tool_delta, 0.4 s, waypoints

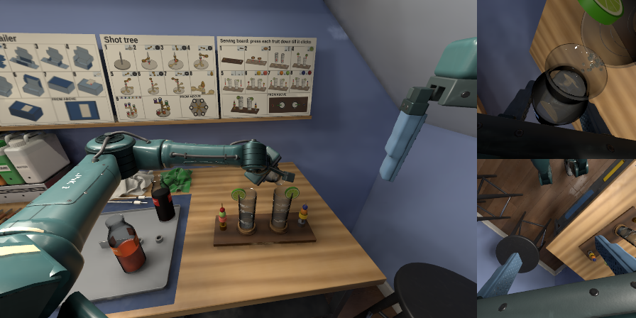R 225 104 143, 0 100 0, -90 0 44, 110. L 104 331 515, 33 64 69, -63 69 -34, 59. Base. Head 26 29. Camera 510, 0 48 88, 100 0 0

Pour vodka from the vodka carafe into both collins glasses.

R500500500 L498490492508489508487
